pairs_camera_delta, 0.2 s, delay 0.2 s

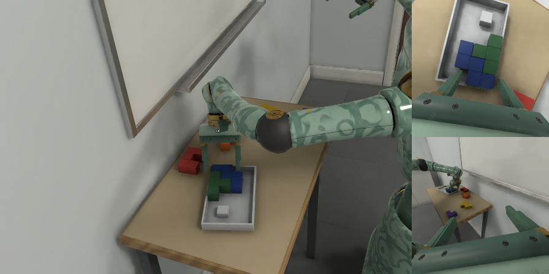R 461 -451 1502, -83 54 -11, -50 -67 55, 110. L 45 82 1242, 6 98 21, -99 2 17, 79. Base. Camera 1600, -11 -80 -59

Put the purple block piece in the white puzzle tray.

R: position x=+0 y=+0 z=+0 | L: position x=-2 y=-13 z=-8 rotation rx=-0.1 ry=+0.2 rz=-0.2 | base forward=+0 left=+0 turn_left=+0.0
